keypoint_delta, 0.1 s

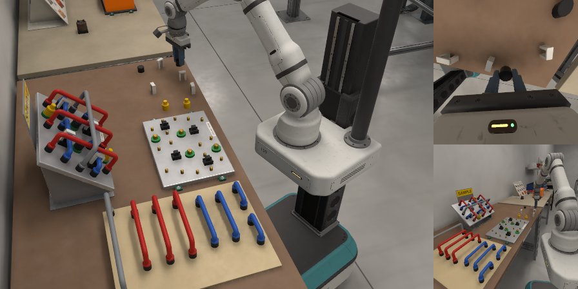R -155 918 1624, 0 100 1, -62 0 79, 27. Base. Camera 978, 0 64 77, 100 0 0

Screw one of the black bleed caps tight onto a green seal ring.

R507489447487500520515500475 B500500500
